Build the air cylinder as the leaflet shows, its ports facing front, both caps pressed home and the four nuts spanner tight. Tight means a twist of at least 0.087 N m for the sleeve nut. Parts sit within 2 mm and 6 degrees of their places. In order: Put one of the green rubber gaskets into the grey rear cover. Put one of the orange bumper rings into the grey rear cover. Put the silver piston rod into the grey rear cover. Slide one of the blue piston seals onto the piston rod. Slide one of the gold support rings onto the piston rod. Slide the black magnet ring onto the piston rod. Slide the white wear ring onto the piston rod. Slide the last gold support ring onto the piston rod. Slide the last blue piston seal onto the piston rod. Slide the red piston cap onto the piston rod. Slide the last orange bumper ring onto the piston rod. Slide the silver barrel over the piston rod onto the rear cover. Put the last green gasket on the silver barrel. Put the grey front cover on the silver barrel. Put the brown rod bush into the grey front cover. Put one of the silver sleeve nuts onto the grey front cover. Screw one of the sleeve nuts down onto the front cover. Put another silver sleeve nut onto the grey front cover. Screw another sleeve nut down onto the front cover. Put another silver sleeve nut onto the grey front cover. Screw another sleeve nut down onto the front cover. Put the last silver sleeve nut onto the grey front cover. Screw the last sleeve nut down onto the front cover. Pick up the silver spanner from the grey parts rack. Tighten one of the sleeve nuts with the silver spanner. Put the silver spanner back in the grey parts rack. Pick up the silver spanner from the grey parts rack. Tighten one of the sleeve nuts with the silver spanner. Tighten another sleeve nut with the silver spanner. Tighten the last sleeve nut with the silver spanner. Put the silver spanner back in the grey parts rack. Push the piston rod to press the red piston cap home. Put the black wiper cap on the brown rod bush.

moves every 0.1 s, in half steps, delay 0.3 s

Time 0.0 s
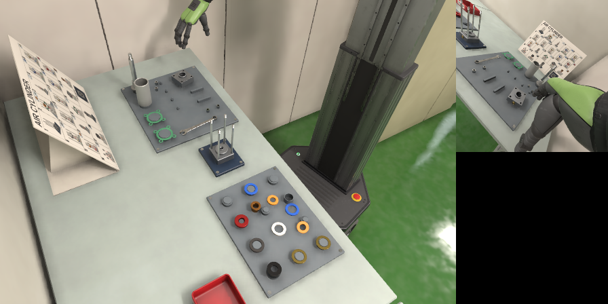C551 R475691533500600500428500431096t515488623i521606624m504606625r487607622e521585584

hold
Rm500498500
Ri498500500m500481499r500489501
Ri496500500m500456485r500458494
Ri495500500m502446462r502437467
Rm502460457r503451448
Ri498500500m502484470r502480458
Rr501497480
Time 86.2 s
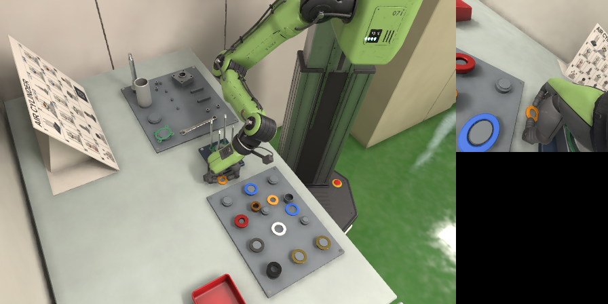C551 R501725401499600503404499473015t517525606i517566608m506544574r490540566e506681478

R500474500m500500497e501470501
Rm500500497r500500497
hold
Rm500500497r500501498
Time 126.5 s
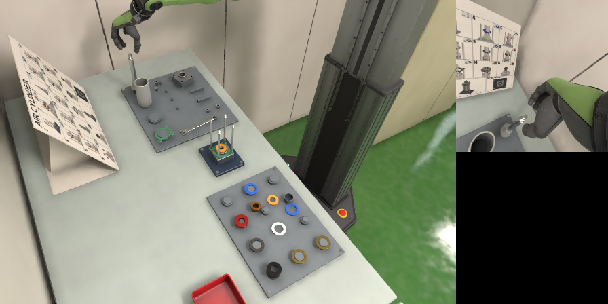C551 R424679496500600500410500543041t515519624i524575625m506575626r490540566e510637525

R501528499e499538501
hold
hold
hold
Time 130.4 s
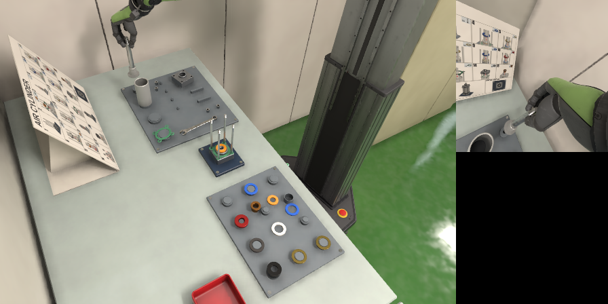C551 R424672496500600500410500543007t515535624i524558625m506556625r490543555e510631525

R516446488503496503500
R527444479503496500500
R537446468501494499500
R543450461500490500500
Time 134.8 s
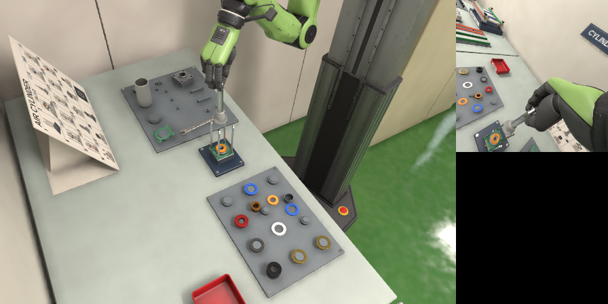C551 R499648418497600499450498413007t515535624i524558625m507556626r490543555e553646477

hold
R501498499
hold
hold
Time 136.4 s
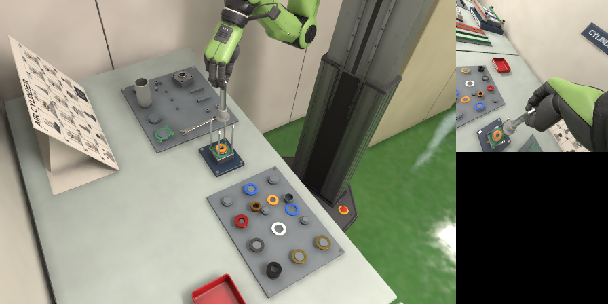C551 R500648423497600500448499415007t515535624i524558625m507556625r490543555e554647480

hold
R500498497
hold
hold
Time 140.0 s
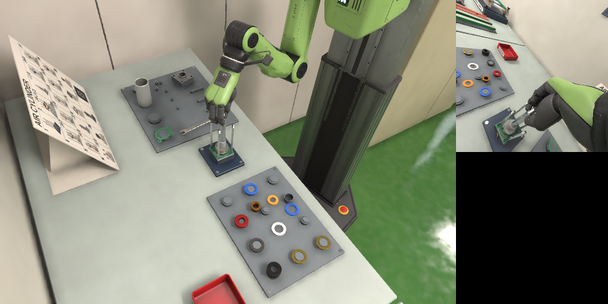C551 R500680423497600501449499414007t516535624i524558625m507556625r490543555e553679480

R500504500
hold
R501506499t500508498i499496499m499496498
Rt500501500i500499500m500499500
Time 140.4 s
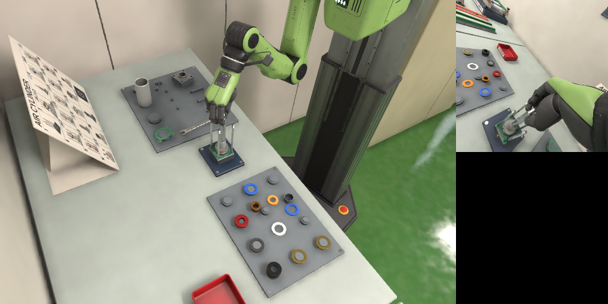C551 R500680423497600500449499414007t516535624i524558625m507556625r490543555e553679480

Rt500499500i500501500m500501500
Rt500498500i500503500m501503500
R500504500t500497500i500504500m500504500
Rt500493500i500508500m500510500r500499502
Rt500493500m500510500r500499505
Rt500496500i499504500m500506500r500497506
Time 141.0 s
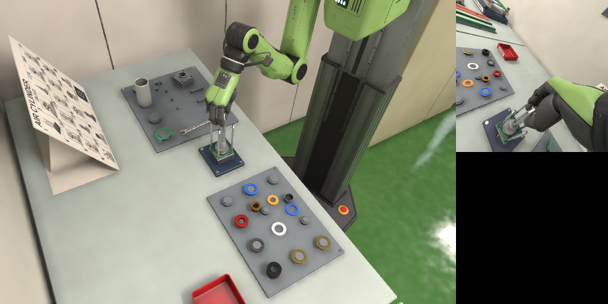C551 R500681423497600501449499414013t515532625i525561625m507559625r490543555e553679480

Rr500498506
Rr500499505
Rr500500504
hold
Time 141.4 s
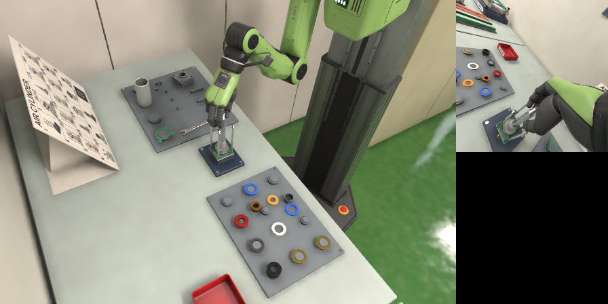C551 R500681423497600501449499414027t515526625i524568625m507568625r490540561e553679480

hold
R500498500
R500488500e500490500
R500474500e500474500
R500460500e500460500
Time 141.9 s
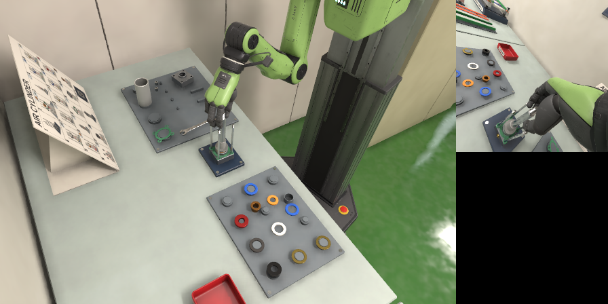C551 R500681423497600501449499414027t515526625i524568625m507568625r490540566e553679480

R500450500e497454497
R500444500e494452495
R500450500e497454497
R500454500e499456499
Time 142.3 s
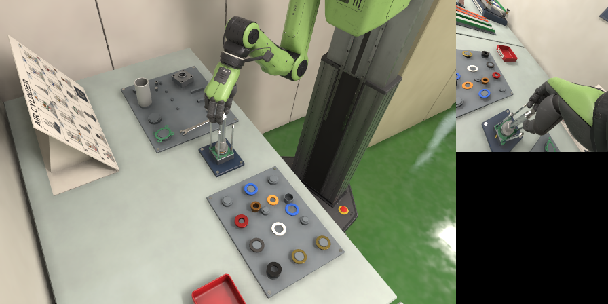C551 R500675423497600501449499414027t515526625i524568625m507568625r490540566e553672479

R501458499e500458500
R501458499e500458500
R500460500e501458501
R500458500e501458501
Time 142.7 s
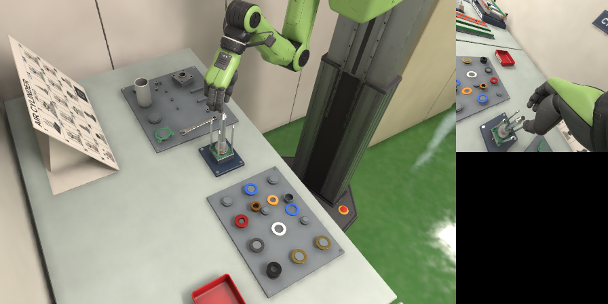C551 R500664423497600501449499414027t515526625i524568625m507568625r490540566e552663479

R500458500e500458500
R500458500e500458500
R500462500e503458503
R500472500e507460507
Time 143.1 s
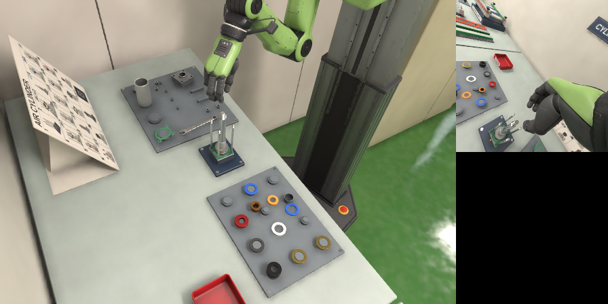C551 R500655423497600501449499414027t515526625i524568625m507568625r490540566e552654479

R503486500e507476507
hold
R500500500
hold
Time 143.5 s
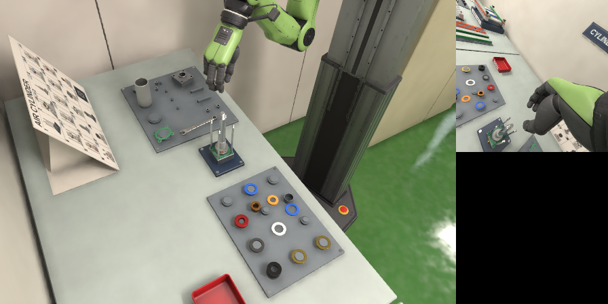C551 R500648423497600501449499414027t515526625i524568625m507568625r490540566e553646480

hold
hold
B499500505
B496500516
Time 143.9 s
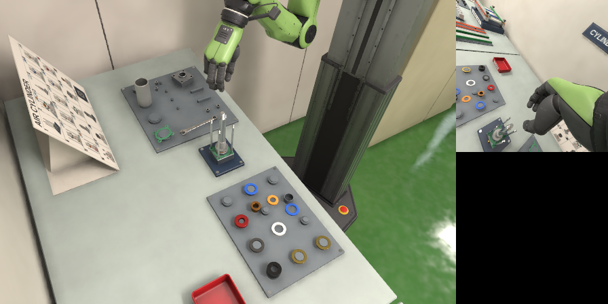C551 R500648423497600501449499414027t515526625i524568625m507568625r490540566e553647480

B493500530
B490500544
R504498498 B487499555
B484499565
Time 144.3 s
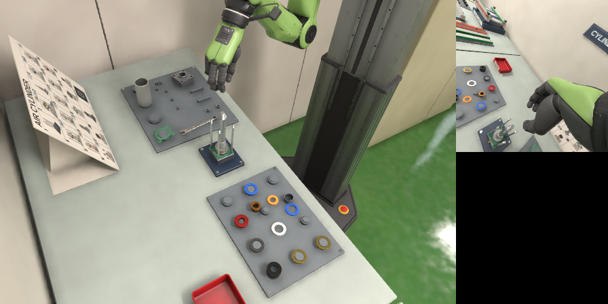C551 R502648420497600501451499413027t515526625i524568625m507568625r490540566e555647479

B483499571
B482499576
R500500500 B482499578
B481499579
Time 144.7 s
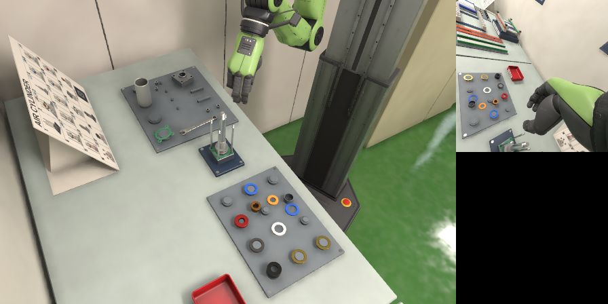C551 R519648409497600500467499406027t515526625i524568625m507568625r490540566e561647475

B482499575
B483499570
B486499562
B488499551
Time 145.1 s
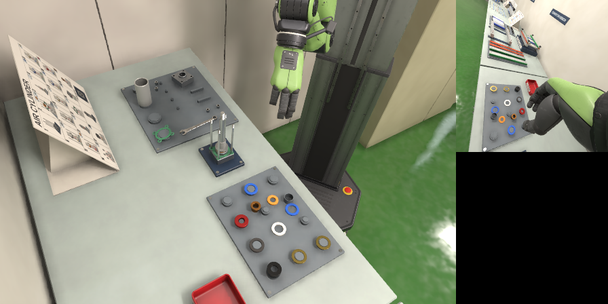C551 R543648398497600500489499401027t515526625i524568625m507568625r490540566e569647472

B491499539
B493500526
R499500501 B497500512
hold
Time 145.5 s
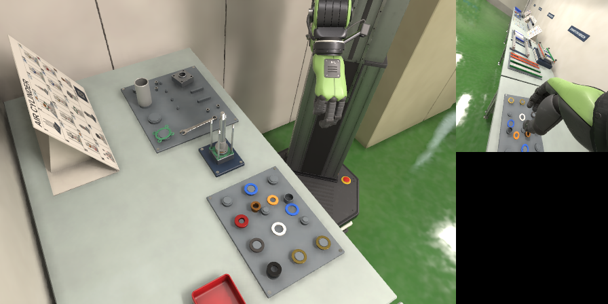C551 R562648394497600499506499400027t515526625i524568625m507568625r490540566e575647471

hold
hold
hold
hold
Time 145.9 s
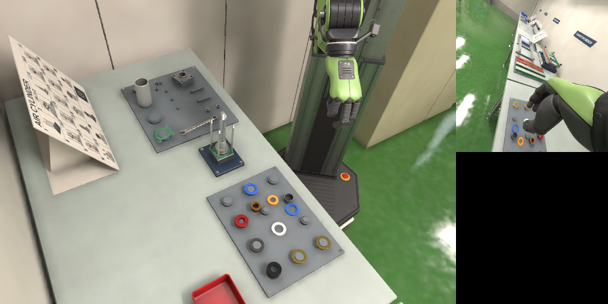C551 R566648394497600499509499400027t515526625i524568625m507568625r490540566e576647471

R489504501500506500500t500498500i500502500m500502500
R474512499501512501500t500497500i500503500m500503500
R456522495504520501500
R442528493504526501500t500497500i500503500m500503500
